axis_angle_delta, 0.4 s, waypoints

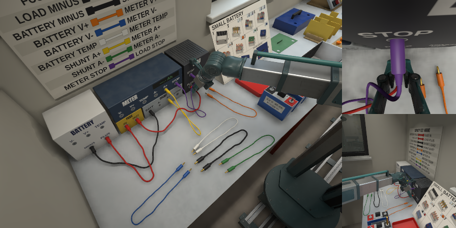R 327 -697 46, 0 -43 -90, -100 0 0, 14. Base. Camera 789 -234 700, -33 -51 -80, -79 61 -6

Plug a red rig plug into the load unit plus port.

position: 0.0 -1.7 0.0; rotation: 0.91 -0.41 0.05 0.3; gripper: 0.0
base: 0.0 0.0 0.0
